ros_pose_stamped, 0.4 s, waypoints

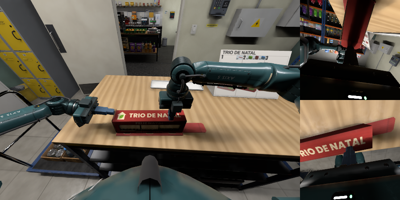R 382 -88 112, 1 0 -100, 1 -100 0, 0. L 402 166 124, 1 -98 -18, 100 1 0, 0. Base. Head 0 41. Camera 112 1 445, 75 0 -66, 0 -100 0
right_pose: {position: {x: 0.3824, y: -0.0883, z: 0.1124}, orientation: {x: -1.000, y: -0.004, z: -0.003, w: 0.001}}
right_gripper: {position: 0.0000}
left_pose: {position: {x: 0.4018, y: 0.1660, z: 0.1239}, orientation: {x: 0.542, y: 0.545, z: -0.449, w: 0.455}}
left_gripper: {position: 0.0000}
base: {forward: 0.0000, left: 0.0000, turn_left: 0.000}
head: {pan: -0.001, tilt: 0.721}

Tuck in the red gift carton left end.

right_pose: {position: {x: 0.3824, y: -0.0882, z: 0.1064}, orientation: {x: -1.000, y: -0.004, z: -0.001, w: 0.002}}
left_pose: {position: {x: 0.4016, y: 0.1524, z: 0.1243}, orientation: {x: 0.542, y: 0.544, z: -0.450, w: 0.456}}
base: {forward: 0.0000, left: -0.0002, turn_left: 0.000}
